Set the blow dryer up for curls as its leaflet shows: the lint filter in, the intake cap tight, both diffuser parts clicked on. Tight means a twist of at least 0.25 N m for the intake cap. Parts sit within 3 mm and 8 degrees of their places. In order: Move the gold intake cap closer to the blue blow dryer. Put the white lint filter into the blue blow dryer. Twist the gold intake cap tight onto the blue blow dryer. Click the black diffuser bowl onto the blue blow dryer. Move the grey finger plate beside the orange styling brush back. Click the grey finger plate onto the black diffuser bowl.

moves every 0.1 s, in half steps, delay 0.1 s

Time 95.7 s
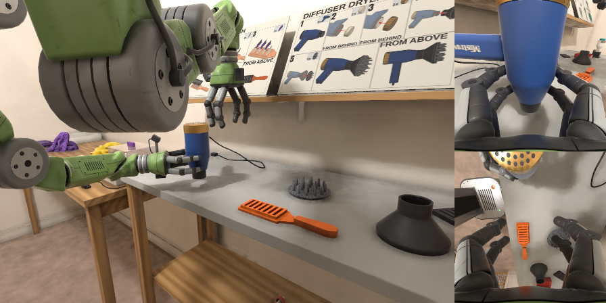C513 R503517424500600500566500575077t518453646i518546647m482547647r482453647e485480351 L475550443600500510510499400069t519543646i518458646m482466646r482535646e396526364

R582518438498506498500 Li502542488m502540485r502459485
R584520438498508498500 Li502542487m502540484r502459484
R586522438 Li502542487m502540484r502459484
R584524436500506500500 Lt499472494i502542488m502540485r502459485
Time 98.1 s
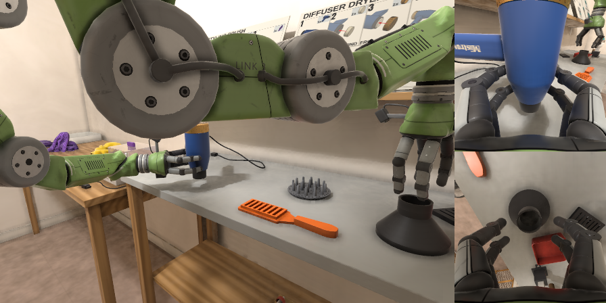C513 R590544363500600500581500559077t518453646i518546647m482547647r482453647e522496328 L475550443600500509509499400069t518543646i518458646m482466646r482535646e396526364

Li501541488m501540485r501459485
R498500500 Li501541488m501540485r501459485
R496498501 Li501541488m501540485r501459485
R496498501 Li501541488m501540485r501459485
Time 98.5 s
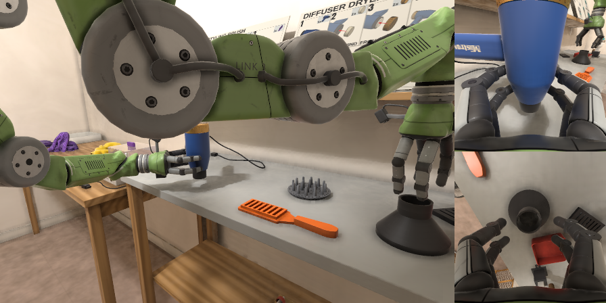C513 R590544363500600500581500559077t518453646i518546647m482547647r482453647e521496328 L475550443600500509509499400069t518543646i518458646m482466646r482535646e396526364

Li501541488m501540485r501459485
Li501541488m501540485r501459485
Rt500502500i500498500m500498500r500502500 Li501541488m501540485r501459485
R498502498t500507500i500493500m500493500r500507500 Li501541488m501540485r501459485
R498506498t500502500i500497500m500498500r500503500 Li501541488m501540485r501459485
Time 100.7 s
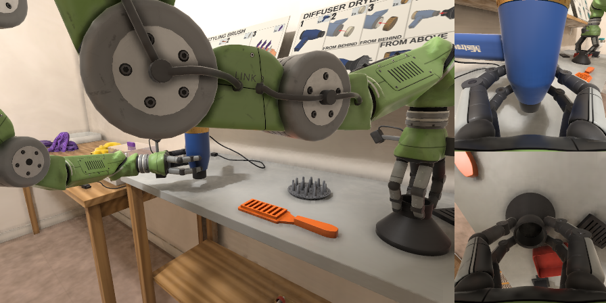C513 R589554364499600499580501560044t518471647i518530647m482530647r482470647e521501328 L475550443600500509509499400069t518543646i518458646m482466646r482535646e396526364

Rt500502499i500496499m500495499r500505499
Rt500506497i500490496m500488496r500511496
Rt500508497i500487495m500486495r500513495
Ri500488496
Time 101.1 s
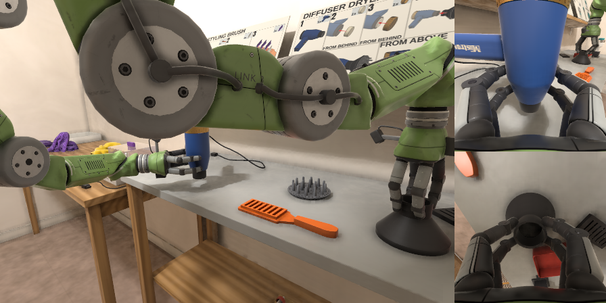C513 R589554364499600499580501560037t518473646i518526647m482528647r482472647e521501328 L475550443600500509509499400069t518543646i518458646m482466646r482535646e396526364

Ri500489497
R498496498
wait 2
R494480503500494500500
R491464509500488500500
R480458519500480500500
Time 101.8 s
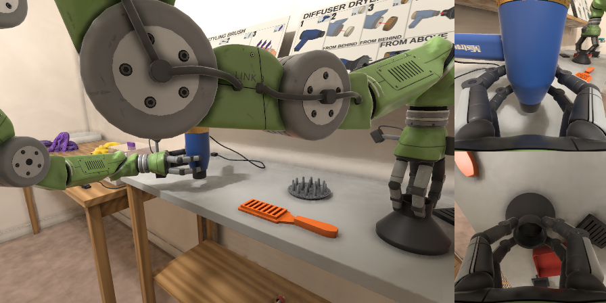C513 R589553364499600499579501561036t518474646i518526646m482527647r482472646e521500328 L475550443600500509509499400069t518543646i518458646m482466646r482535646e396526364

R472462528500474500500
R462470535500468500500
R457478540500466500500t500509498i500488497m500486496r500515496
R451486541500464500500t500510497i500486496m500484495r500517495
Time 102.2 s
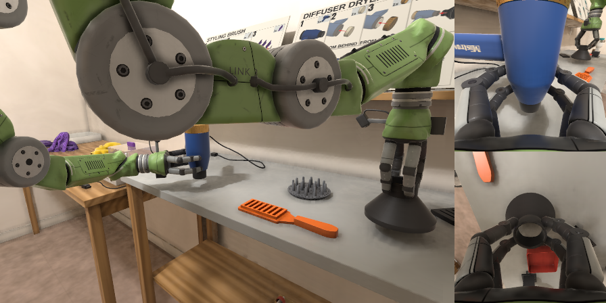C513 R583546369500600499567501574036t518474646i518526646m482527647r482472646e518498330 L475550443600500509509499400069t518543646i518458646m482466646r482535646e396526364

R449488541500464502500t500511497i500485496m500483495
R449492541500464502500e480508517 Le500498502
R449494541500466500500
R445496544500466500500
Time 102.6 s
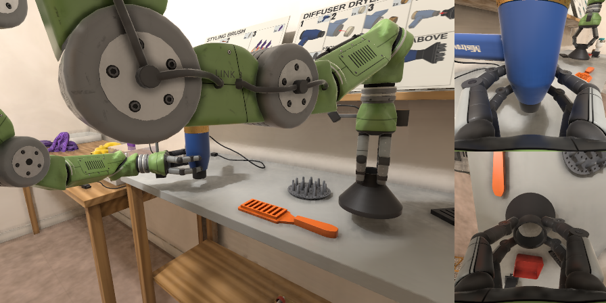C513 R573543379500600499545501589036t519474646i518526646m482527646r482473646e513499333 L475550443600500509509499400069t518543646i518458646m482466646r482535646e396526364

R444492546500464502500
R441494544500464502500
R440496547500464500500
R438498547500466500500
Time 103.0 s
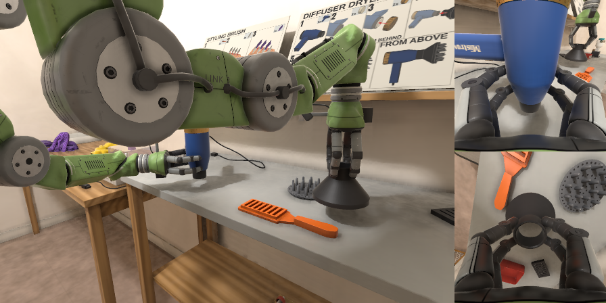C513 R561543388500600498520502598036t519474646i518526646m482527646r482473646e508499336 L475550443600500509509499400069t518543646i518458646m482466646r482535646e396526364

R438498547500466502500
R440498549500464502500
R444498550500464500500
R446500548500464500500
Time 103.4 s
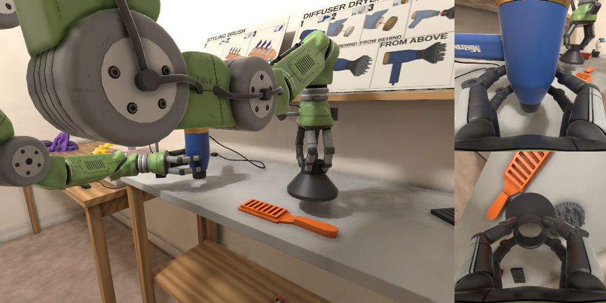C513 R548543398500600498495502600036t519474646i518526646m482527646r482473646e502500340 L475550443600500509509499400069t518543646i518458646m482466646r482535646e396526364

R448500545502464500500
R447500543502464502500
R447500541500466502500
R447502541500466500500
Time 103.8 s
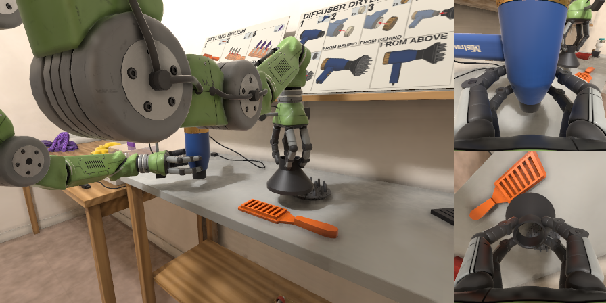C513 R537543409501600499468502595036t519474646i518526646m482527646r482473646e499500345 L475550443600500509509499400069t518543646i518458646m482466646r482535646e396526364

R447502541502464500500
R447504541502464500500
R445506544500466500500
R442506546500466500500
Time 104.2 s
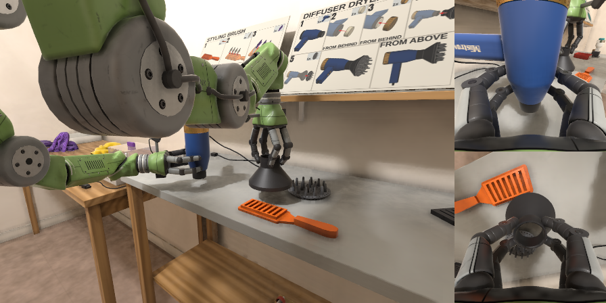C513 R526544418501600499445502583036t519474646i518526646m482527646r482473646e495500350 L475550443600500509509499400069t518543646i518458646m482466646r482535646e396526364

R438508547502466502500
R441516542502470502500
R448526535502476500500
R465530525502484500500
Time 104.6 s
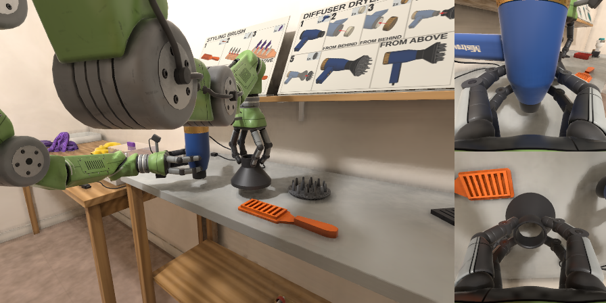C513 R513547428501600499426502568036t519474646i518526646m482527646r482473646e490500356 L475550443600500509509499400069t518543646i518458646m482466646r482535646e396526364

R482528515502492500500
R493520505
R498512498
R500506498
